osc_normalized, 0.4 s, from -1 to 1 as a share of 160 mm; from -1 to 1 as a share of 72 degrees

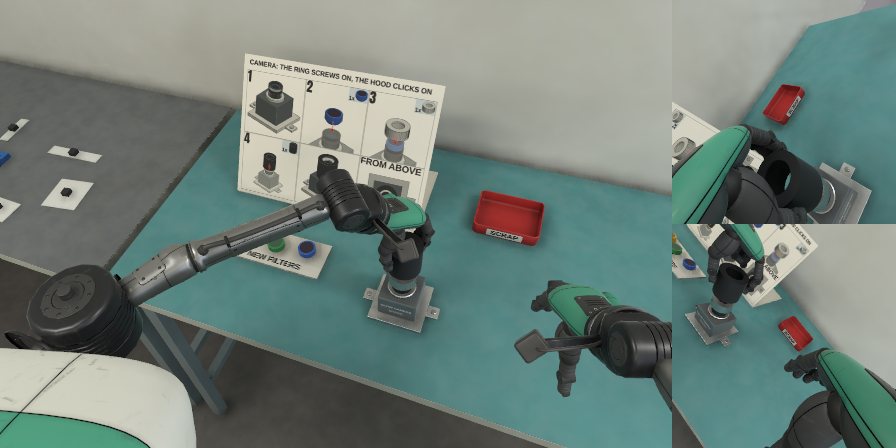R 341 -461 1007, 0 0 -100, 100 0 0, 96, tips 15 -12 123, 21 106 124, 4 106 125, -13 107 122, -28 104 102. L 530 -283 959, 0 0 -100, -64 77 0, 50, tips 15 -14 124, 24 -79 125, 6 -78 125, -10 -43 56, -22 -42 51. Camera 30 -218 1636, 64 5 -77, 1 -100 -6

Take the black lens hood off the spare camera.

[0.000, 0.000, 0.000, 0.000, 0.000, 0.000, -1.00, 0.000, 0.000, 0.000, 0.000, 0.000, 0.000, 0.000, 0.000, 0.000, 0.000, 0.000, 0.000, 0.000, 0.000, 0.000, 0.039, 0.306, 0.147, 0.000, 0.006, 0.041, 0.27, 0.000, 0.000, 0.000, 0.000, 0.000, 0.000, 0.000, 0.000, 0.000, 0.000, 0.000, 0.000, 0.000, 0.000, 0.000]
